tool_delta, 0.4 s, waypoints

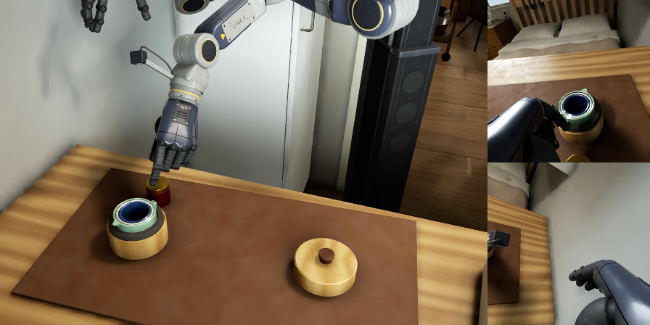R -248 366 987, 0 100 -7, -74 -5 -67, 96, tips 15 -12 123, 21 106 124, 4 106 125, -13 107 122, -28 104 102. L -170 572 763, -41 91 -6, -15 0 99, 41, tips 15 -8 125, 15 -84 125, 6 -43 74, -10 -40 65, -21 -39 59. Camera 676, 0 59 81, 100 0 0

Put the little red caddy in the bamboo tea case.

R500501500 L491513509500500500501t500501500i500498500m500500500r500500501l499500500
